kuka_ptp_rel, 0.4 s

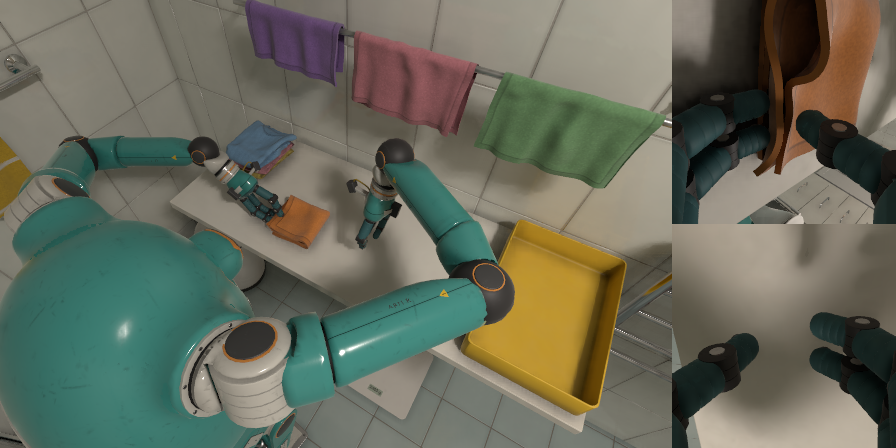R joints 85 57 -66 99 -80 91 -124, 442 -155 938, -18 9 -98, 98 7 -17, 30, tips 0 -24 146, 12 23 147, -12 23 147. L joints 41 66 -40 123 -93 48 -27, 395 99 893, 16 -72 -68, 14 -66 74, 14, tips 0 16 144, 12 -16 145, -12 -15 146. Torso joints 468. Base. Camera -14 -412 1667, 48 37 -79, 58 -81 -2

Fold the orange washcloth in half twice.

R: GRIP(29.8)
L: PTP_REL {A1 0.10, A2 -0.13, A3 -0.08, A4 0.01, A5 -0.18, A6 0.04, A7 0.19}
L: GRIP(6.2)
L: SET_thumb({thumb_x 0.0, thumb_y -6.0, thumb_z -1.6})
L: SET_index({index_x 0.0, index_y 5.1, index_z -1.1})
L: SET_middle({middle_x 0.0, middle_y 5.8, middle_z -1.5})
